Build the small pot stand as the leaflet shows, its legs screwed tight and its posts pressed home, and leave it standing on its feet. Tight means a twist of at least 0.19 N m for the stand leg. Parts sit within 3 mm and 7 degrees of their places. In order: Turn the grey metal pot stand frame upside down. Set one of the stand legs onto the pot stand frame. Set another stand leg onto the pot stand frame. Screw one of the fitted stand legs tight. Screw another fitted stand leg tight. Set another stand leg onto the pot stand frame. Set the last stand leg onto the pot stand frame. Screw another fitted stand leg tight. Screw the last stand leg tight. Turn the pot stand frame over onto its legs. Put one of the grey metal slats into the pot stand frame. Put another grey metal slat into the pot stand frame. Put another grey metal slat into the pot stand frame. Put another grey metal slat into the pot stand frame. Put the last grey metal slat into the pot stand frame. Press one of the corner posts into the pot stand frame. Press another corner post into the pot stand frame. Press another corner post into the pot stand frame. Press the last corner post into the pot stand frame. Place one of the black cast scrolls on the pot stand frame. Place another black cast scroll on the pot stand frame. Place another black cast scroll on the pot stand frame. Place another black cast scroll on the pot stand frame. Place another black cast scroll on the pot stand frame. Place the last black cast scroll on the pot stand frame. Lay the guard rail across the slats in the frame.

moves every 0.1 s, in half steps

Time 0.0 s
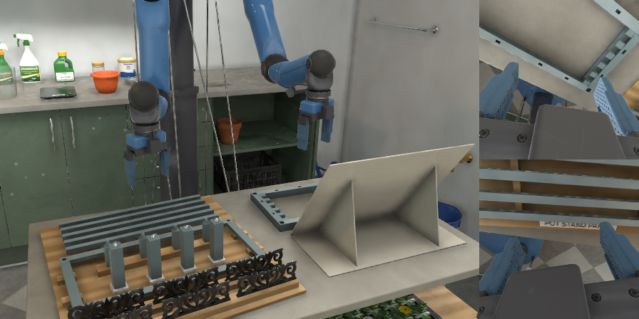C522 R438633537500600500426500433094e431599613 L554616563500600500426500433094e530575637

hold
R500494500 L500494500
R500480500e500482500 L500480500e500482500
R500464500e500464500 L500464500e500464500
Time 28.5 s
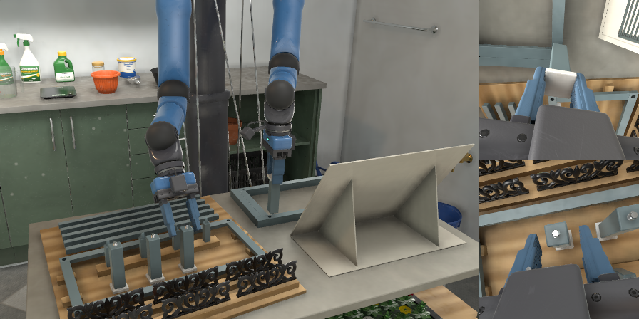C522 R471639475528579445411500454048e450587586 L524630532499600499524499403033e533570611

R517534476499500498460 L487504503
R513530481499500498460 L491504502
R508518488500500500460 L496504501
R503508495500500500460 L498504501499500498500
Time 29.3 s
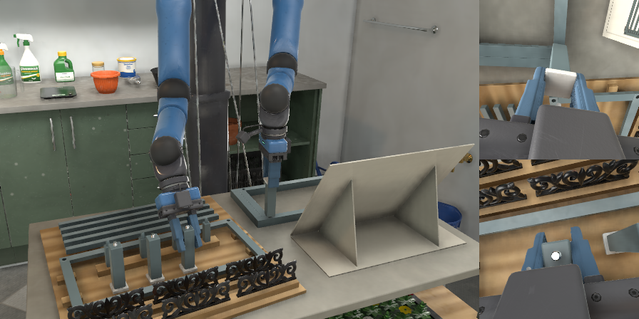C522 R474646470529578445411501454029e451585580 L522633532500600498524498403033e532570612

hold
L501504502
L501504502500506500500
L500504500500542500500
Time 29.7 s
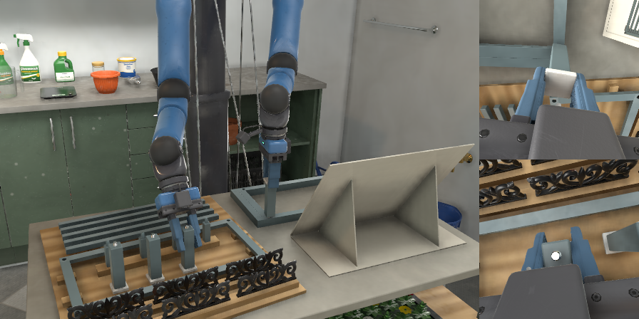C522 R473646470529578445411501454029e451585580 L522633532500600498523499403033e532570612

L500504500500582500500
L501504502500600500500
L501504502500602500500
L501504502500602500500
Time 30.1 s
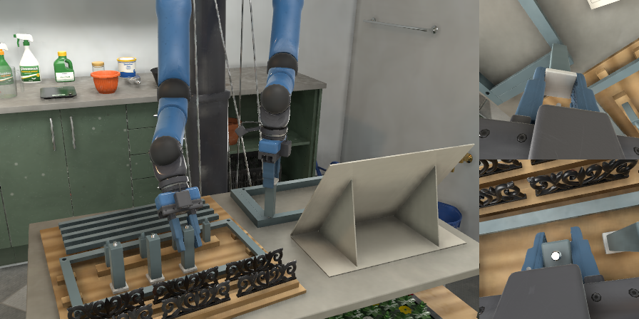C522 R473646470529579445411501454029e451585580 L522633532499600499455499411033e532569611

L501502502500604500500
L501502502500604500500
L501502502500596500500
L500498500500558500500
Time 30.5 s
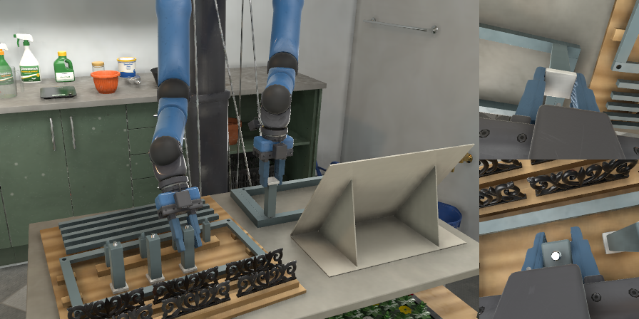C522 R473646470529579445411501454029e451585580 L522633532498600500406498467033e533569611

L500494500500520500500
L500492500
R500500500498500501500 L500488500
hold
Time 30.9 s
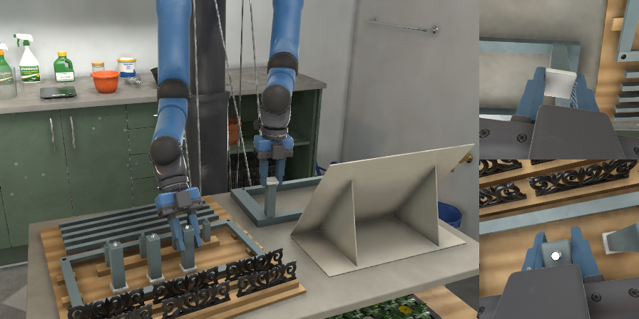C522 R473646470529579445411500454029e451585580 L522633532498600500403498476033e533570611

hold
hold
hold
L500494500502498499523
hold
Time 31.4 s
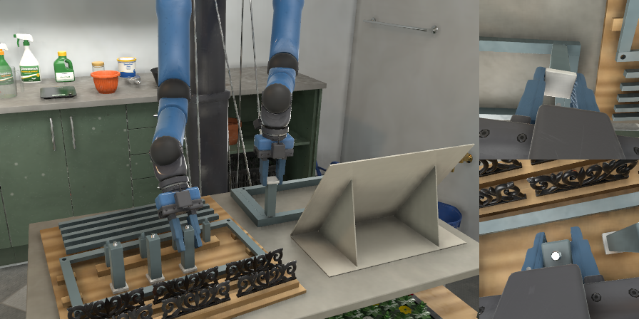C522 R474646470528579445411500454029e451585581 L522633532498600500403498475033e533569611

hold
hold
L500492500500502500500
L500498503
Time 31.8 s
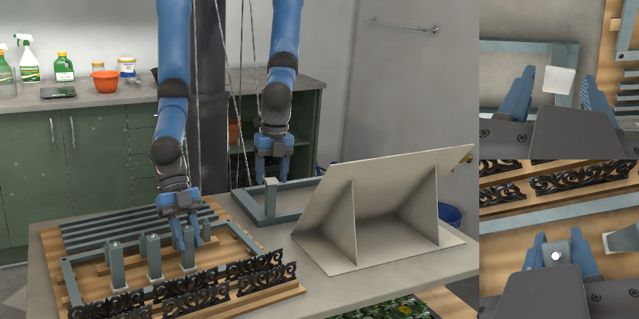C522 R473646470529578445411500454029e451585580 L522631531498600499403498476056e533569611

L501490502
R500498500 L501476502
R498486501 L503460500499496506500
R501472504502500499500 L503454500496494517500
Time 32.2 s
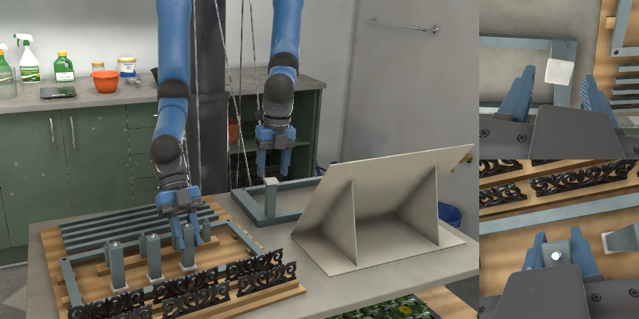C522 R473644470529579445411500454029e451585581 L522625531495600499404494474056e533570612

R512456511506500492500 L504460502490490529500
R525446521513502484500 L507472502486486540500
R543448537522502474500 L507480499485482548500
R560458551531502462500 L509484498484480552500
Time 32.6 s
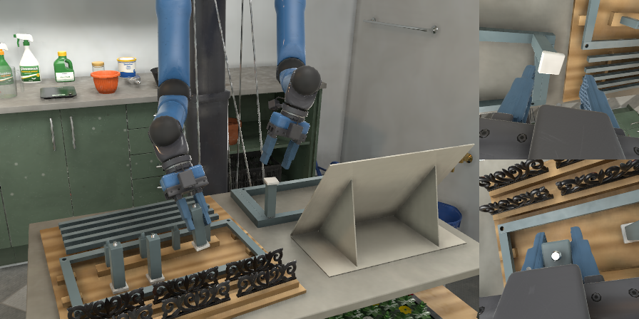C522 R480633476540580455412520457029e451586582 L524619531465592486414462465056e540575618

R568462558538502455500 L509482498484480552500
R571462561542502453500 L509480498484482552500
R571460564540502451500 L510478497482482554500
R571458564542502450500 L512476498482480554500
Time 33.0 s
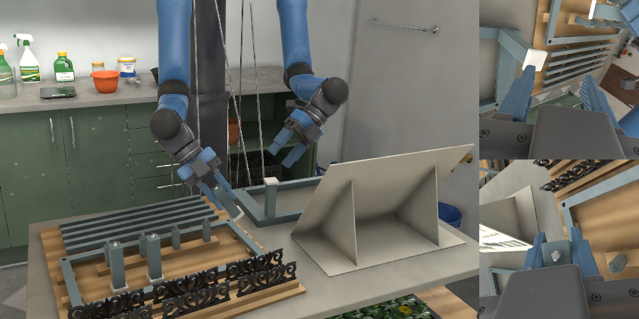C522 R496625490567571477426560471029e451586583 L526614530435568467443427462056e548580627

R568454563542502450500 L512474498482480554500
R564452562542502450500 L513474500482480554500
R560452560542502450500 L516474500481480552500
R557450560540502451500 L517476499482482551500
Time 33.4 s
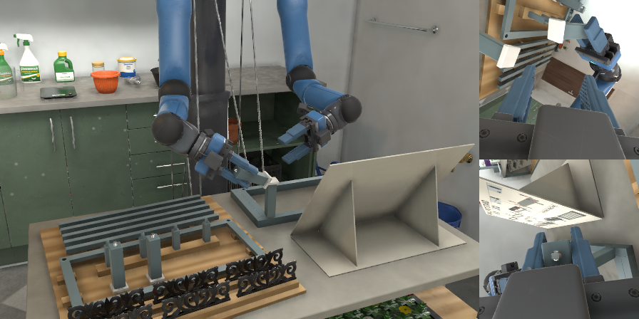C522 R510615503589546494454589496029e451587585 L529608530420532449482407468056e551583636

R550452557539502453500 L516476500484484550500
R543456553537500457500 L516478500486484545500
R530466540529500466500 L513482500490486535500
R516476526518500478500 L508488501492492522500
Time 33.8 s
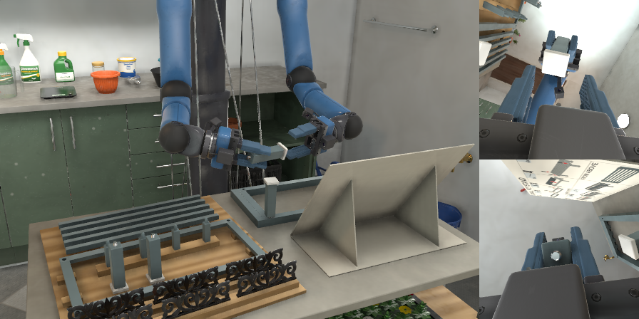C522 R518606513598520502480596519029e451588591 L533604530421503439514404477056e551585639

R506488513510500490500 L503496500496496511500
hold
hold
hold
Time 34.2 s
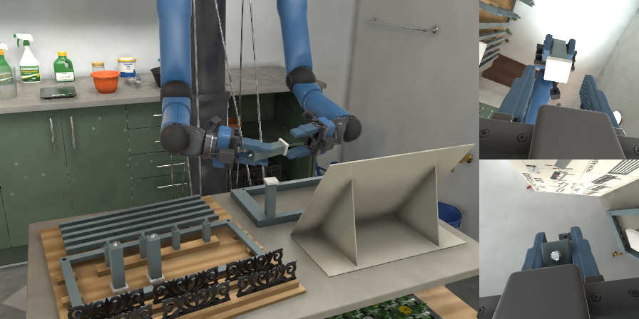C522 R518605514599517502483596522029e451588592 L533604530422500438517404478056e551585639

L492500496
L484500490
L475498482
L469500479500500500460
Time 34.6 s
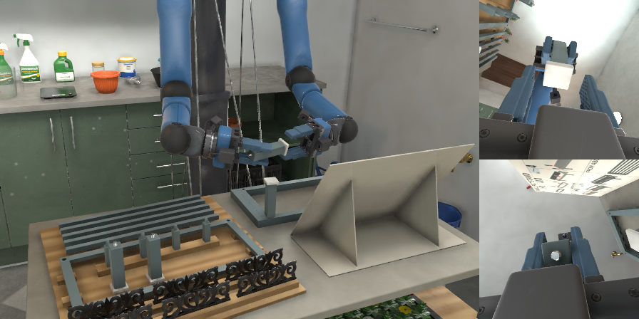C522 R518605514598517502483596522029e451588592 L529604527422500438517404478056e550584638

L475500479499500498460
L484500487500500497460
L493500495
L497498500500500500460
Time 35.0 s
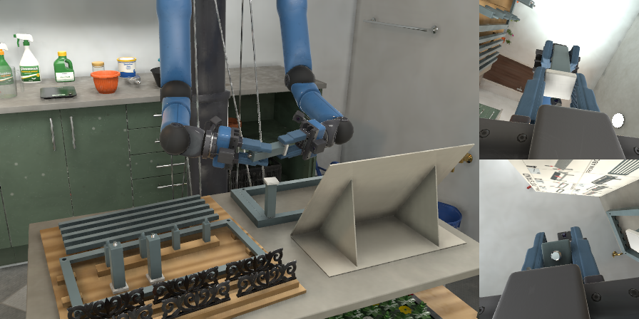C522 R518605514599517502483596522029e451588592 L526605525422501438516404478034e550583636

L500498500498500501490
L500498500498500501490
L500498500500500500490
hold
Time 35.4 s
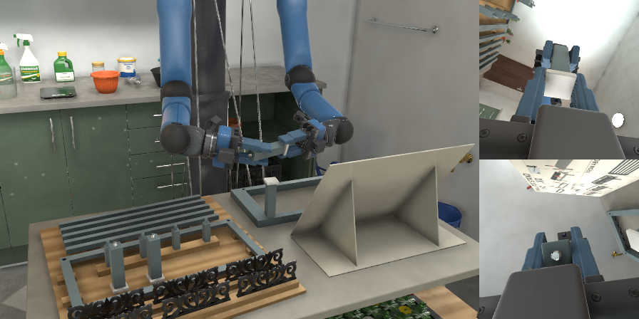C522 R518605514599517502483596522029e451588592 L526604525422501438516404478033e550583635

hold
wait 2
R501498502498500501519
hold
R500500500
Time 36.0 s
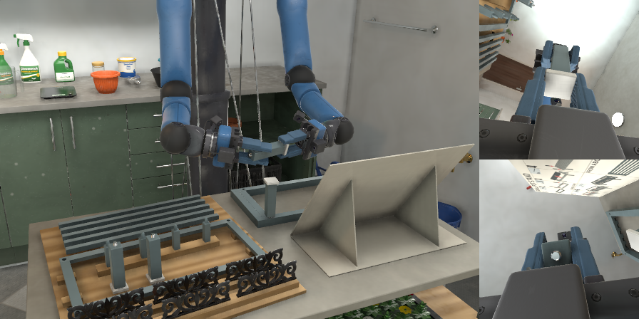C522 R518605514598517502483596522029e451588592 L526604525421500438517404478033e550583635

hold
R498500501500500500500
R495498504
R487494516
